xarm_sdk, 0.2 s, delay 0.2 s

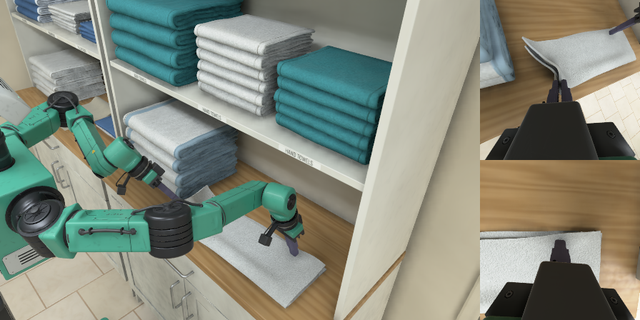R 586 -440 22, 29 -6 -96, -7 -100 4, 0. L 438 -105 87, 46 -43 -78, -27 -90 34, 4. Camera -37 -865 810, 58 60 -55, 72 -69 0
right.set_servo_cartesian([585.7, -440.1, 21.9, 177.7, -16.8, -3.5])
right.set_gripper_position(0)
left.set_servo_cartesian([438.4, -105.3, 87.5, 156.6, -32.1, -3.4])
left.set_gripper_position(48)

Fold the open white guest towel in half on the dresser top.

right.set_servo_cartesian([587.2, -463.6, 20.7, 177.7, -16.7, -3.5])
left.set_servo_cartesian([439.5, -118.9, 84.9, 156.4, -32.0, -3.3])
left.set_gripper_position(67)
